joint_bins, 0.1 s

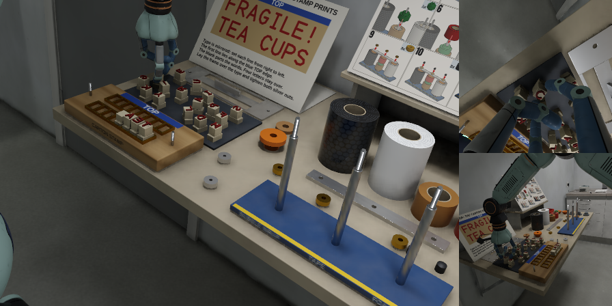R joints -14 36 85 -2 50 78, 530 140 43, 0 2 -100, 45 -89 -1, 39, tips 0 28 102, 23 13 146, -23 14 147. Torso joints 230. Base. Camera -232 -695 589, 66 50 -56, 66 -74 11

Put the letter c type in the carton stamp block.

128 128 128 128 127 128 69 128 128 128 128 128 128 128 128 128 128 128 128 128
